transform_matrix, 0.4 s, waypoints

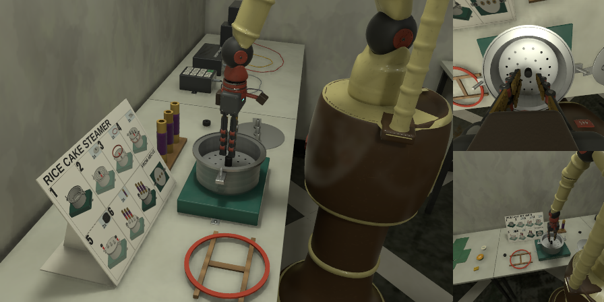R 406 202 154, 0 0 -100, 1 -100 0, 36. Base. Camera 141 1211 760, 22 -83 -51, -95 -30 6
matrix: 1.000 0.009 0.004 0.406 0.009 -1.000 -0.002 0.202 0.004 0.002 -1.000 0.154; gripper: 0.036
base: 0.000 0.000 0.000

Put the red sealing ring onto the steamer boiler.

matrix: 1.000 0.017 -0.003 0.390 0.017 -1.000 0.000 0.234 -0.003 0.000 -1.000 0.213
